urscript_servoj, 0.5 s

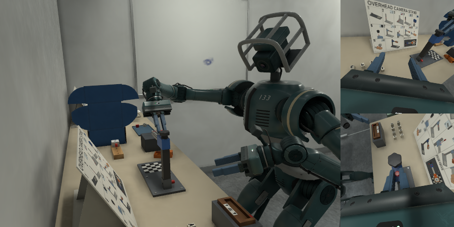R joints 93 34 -77 85 117 -71 142, 518 -33 233, 2 67 -74, 100 -3 0, 12. L joints -14 55 27 133 -102 47 -9, 442 286 194, 81 -50 -30, -53 -85 0, 65. Torso joints 296. Base. Camera 802 963 526, -30 -93 -22, -95 31 -3
servoj([1.6253, 0.5934, -1.3435, 1.4813, 2.0351, -1.2386, 2.4769]) # right
rq_move(226) # right
servoj([-0.2530, 0.9575, 0.4633, 2.3270, -1.7826, 0.8138, -0.1487]) # left
rq_move(104) # left
set_torso([0.296])
set_base([0.000, 0.000, 0.0000])

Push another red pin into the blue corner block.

servoj([1.6126, 0.5925, -1.3472, 1.4851, 2.0265, -1.2289, 2.4744]) # right
rq_move(255) # right
servoj([-0.2518, 0.9585, 0.4620, 2.3261, -1.7827, 0.8137, -0.1482]) # left
set_base([0.000, 0.000, 0.0003])
